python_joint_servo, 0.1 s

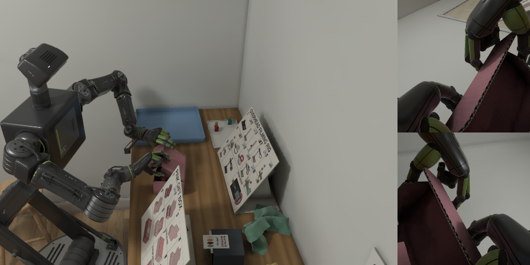R joints 71 13 -118 110 -46 -78 81, 456 107 126, 91 22 -36, 15 63 76, 47, tips 15 14 124, 23 77 125, 6 75 125, -10 41 63, -21 40 58. L joints 42 77 -88 127 -77 -50 105, 450 232 131, 91 -5 -41, -32 57 -76, 64, tips 13 -5 124, 23 -85 125, 6 -85 125, -10 -40 66, -21 -39 60. Torso joints 376. Base. Camera 780 -1108 1142, -13 82 -56, 99 17 3
right.servo_j([1.240, 0.234, -2.058, 1.923, -0.807, -1.366, 1.421])
right.gripper.move(0.047)
right.move_thumb(0.015, 0.014, 0.124)
right.move_index(0.023, 0.077, 0.125)
right.move_middle(0.006, 0.075, 0.125)
right.move_ring(-0.010, 0.041, 0.063)
right.move_little(-0.021, 0.040, 0.058)
left.servo_j([0.726, 1.342, -1.529, 2.217, -1.348, -0.871, 1.829])
left.gripper.move(0.064)
left.move_thumb(0.013, -0.005, 0.124)
left.move_index(0.023, -0.085, 0.125)
left.move_middle(0.006, -0.085, 0.125)
left.move_ring(-0.010, -0.040, 0.066)
left.move_little(-0.021, -0.039, 0.060)
torso.move(0.376)
base.move(0.000, 0.000, 0.000)

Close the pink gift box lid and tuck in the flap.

right.servo_j([1.230, 0.282, -2.072, 1.939, -0.858, -1.353, 1.427])
right.gripper.move(0.044)
right.move_thumb(0.016, 0.017, 0.124)
right.move_index(0.024, 0.075, 0.125)
right.move_middle(0.006, 0.076, 0.125)
right.move_ring(-0.010, 0.041, 0.065)
right.move_little(-0.021, 0.040, 0.059)
left.servo_j([0.686, 1.313, -1.551, 2.166, -1.481, -0.929, 1.856])
left.gripper.move(0.063)
left.move_thumb(0.019, -0.007, 0.124)
